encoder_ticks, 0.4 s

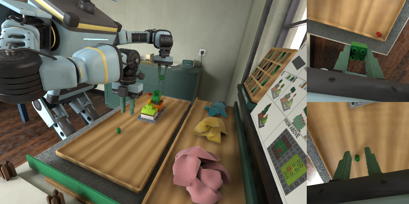R joints 101 40 -80 118 77 -95 -15, 431 -151 88, 1 0 -100, 100 3 1, 28. L joints 127 63 -99 123 93 -87 -29, 427 286 153, 0 0 -100, -100 -4 0, 31. Torso joints 387. Base. Camera 721 -639 373, -32 86 -39, 93 37 7
3193,2502,1139,3395,2924,969,1876,28,3495,2765,921,3443,3104,1063,1723,31,387,0,0,2048

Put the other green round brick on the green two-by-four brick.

3166,2587,1114,3429,2895,1010,1828,28,3496,2765,921,3443,3104,1062,1723,0,386,0,0,2048
